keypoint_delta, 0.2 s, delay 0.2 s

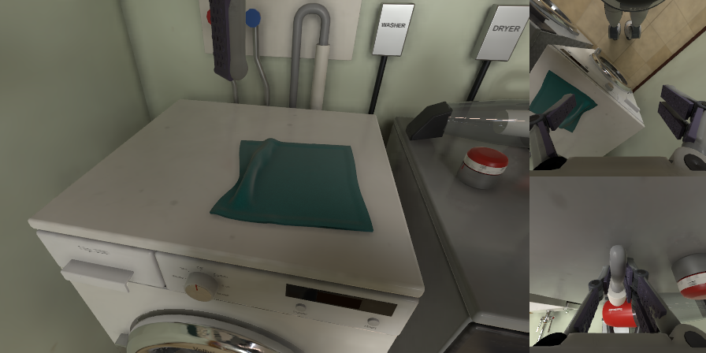R 489 280 321, 36 82 44, -77 -1 64, 21. L -75 47 125, 0 100 0, -84 0 -55, 120. Camera 1167, 0 59 81, 100 0 0

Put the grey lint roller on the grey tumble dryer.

R500504497493499509506499497 L500500500
